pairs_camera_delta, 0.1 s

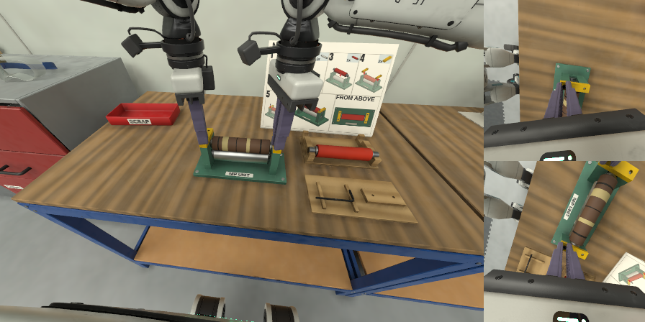R 89 -45 397, 0 70 72, -17 -71 69, 9. L -100 -61 412, 0 70 71, -17 -70 69, 9. Base. Head 6 46. Camera 375, 0 -70 -72

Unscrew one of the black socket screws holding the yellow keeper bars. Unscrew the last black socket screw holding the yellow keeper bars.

R: position x=+1 y=+0 z=+0 rotation rx=+0.0 ry=+11.0 rz=+11.3 grip=+15 | L: position x=+0 y=+1 z=-1 rotation rx=+0.0 ry=+11.0 rz=+11.2 grip=+15 | base forward=+0 left=+0 turn_left=+0.0
